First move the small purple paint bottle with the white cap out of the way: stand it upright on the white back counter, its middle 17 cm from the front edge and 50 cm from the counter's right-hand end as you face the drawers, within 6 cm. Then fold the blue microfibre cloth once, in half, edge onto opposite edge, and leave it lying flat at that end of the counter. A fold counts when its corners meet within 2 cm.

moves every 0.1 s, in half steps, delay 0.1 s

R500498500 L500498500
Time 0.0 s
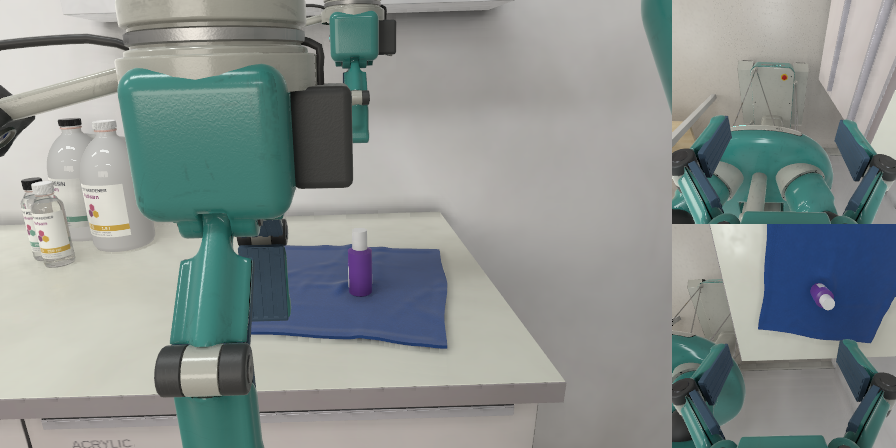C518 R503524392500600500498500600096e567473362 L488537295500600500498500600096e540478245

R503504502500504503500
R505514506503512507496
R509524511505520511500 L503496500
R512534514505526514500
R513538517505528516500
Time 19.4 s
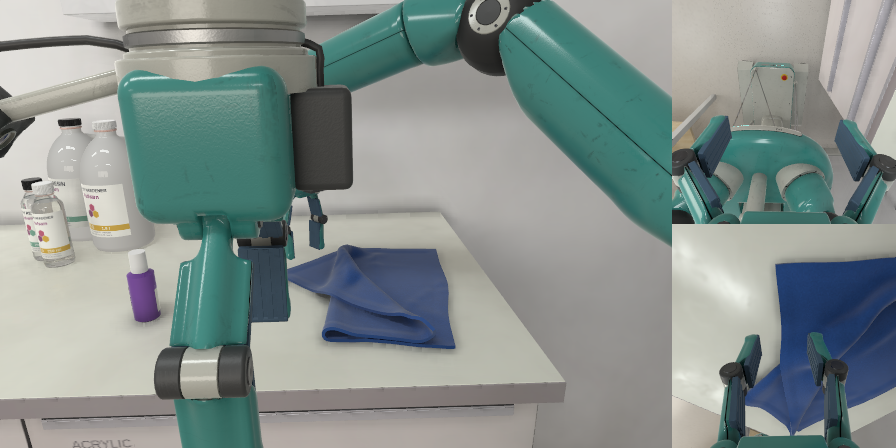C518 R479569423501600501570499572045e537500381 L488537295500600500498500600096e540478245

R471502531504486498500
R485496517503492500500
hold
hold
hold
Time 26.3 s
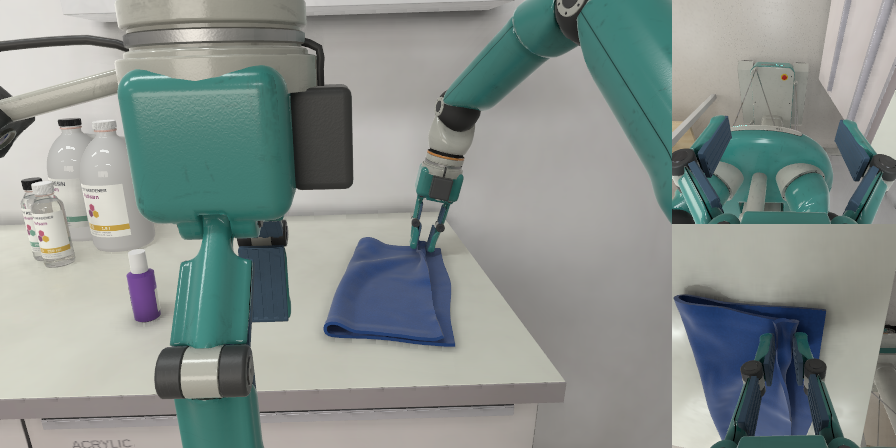C518 R534579448479598502597521492024e569489387 L488537295500600500498500600096e540478245

hold
hold
R502492501
R502470501
R501444498500500500521
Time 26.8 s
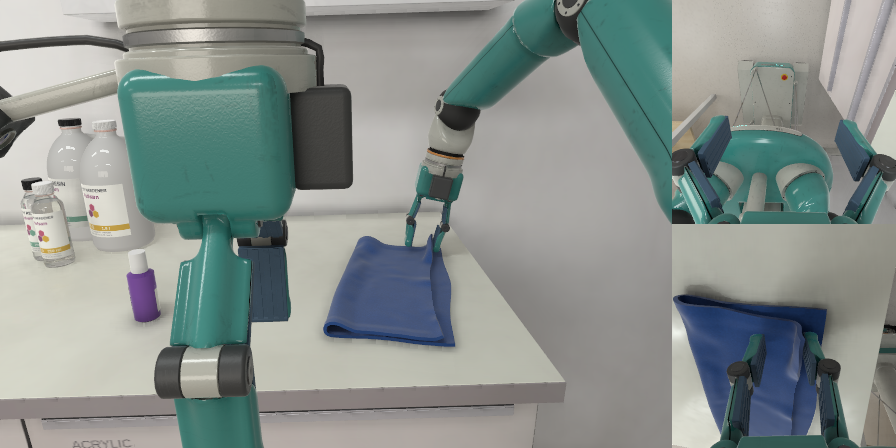C518 R534578448479598502597521491036e569489387 L488537295500600500498500600096e540478245

R500422490
R498408482500500500540
R498408476500500500540
R498416472497500500540
R499434477497500500528
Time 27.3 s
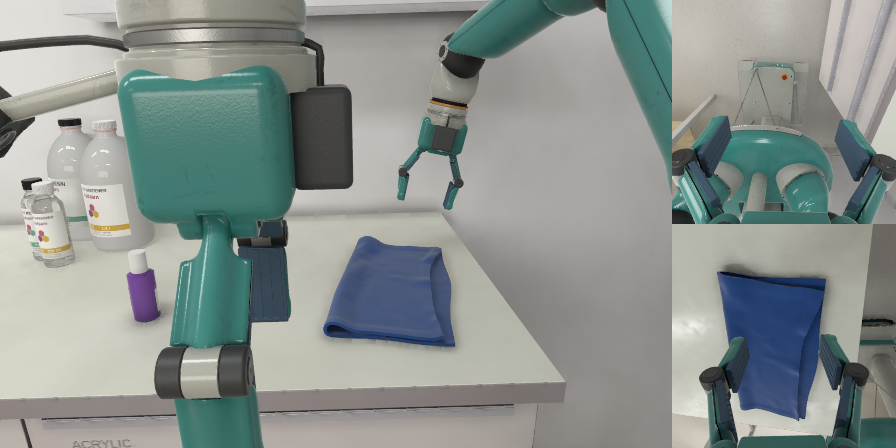C518 R533556444479598503597521491075e571482379 L488537295500600500498500600096e540478245

R498454486
R499474494
hold
hold
hold
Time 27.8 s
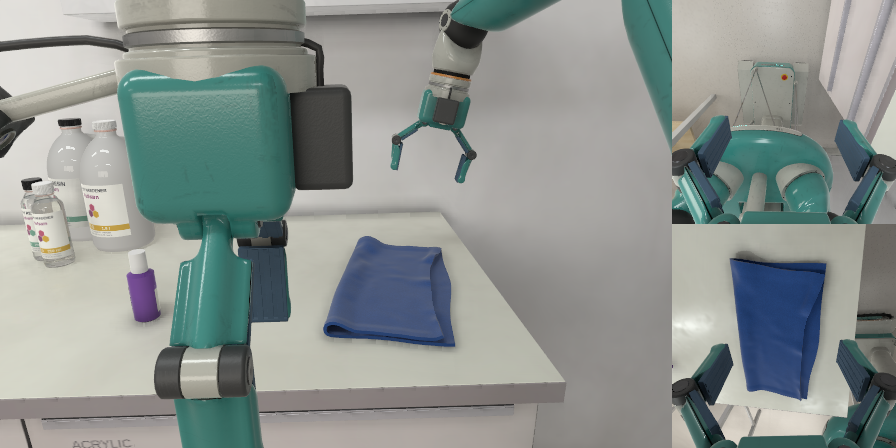C518 R533548441479598502597521491096e572479375 L488537295500600500498500600096e540478245

hold
hold
hold
hold
hold
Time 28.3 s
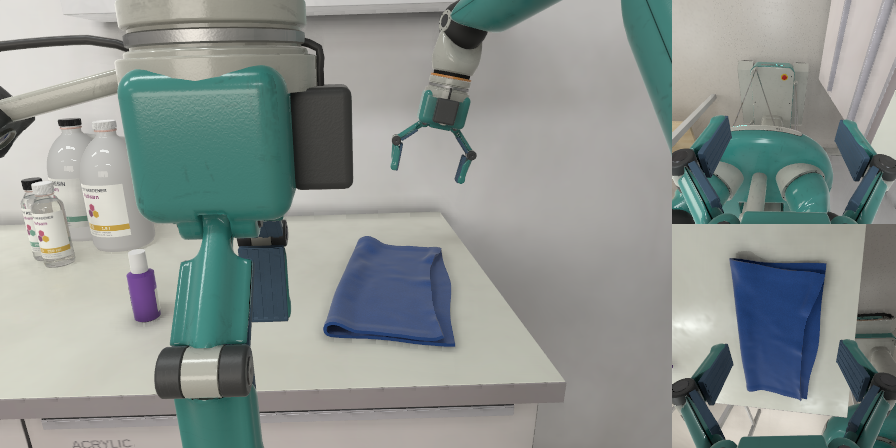C518 R533548441479598502597521491096e572479375 L488537295500600500498500600096e540478245

hold
hold
hold
hold
hold
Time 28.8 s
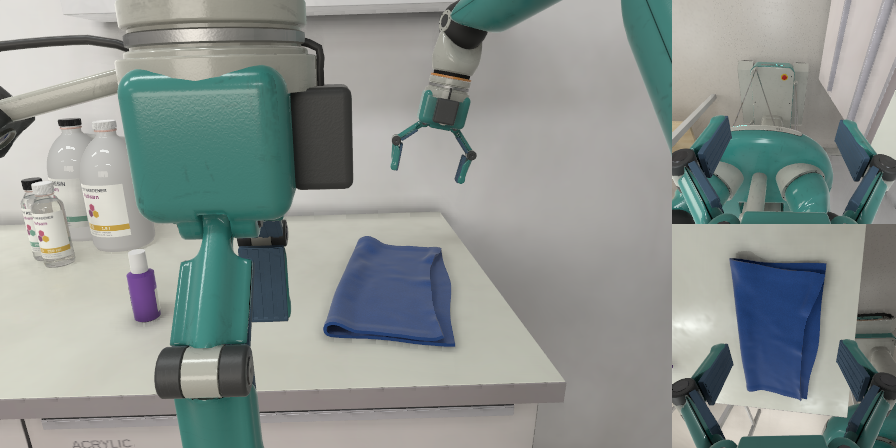C518 R533548441479598502597521491096e572479375 L488537295500600500498500600096e540478245

done
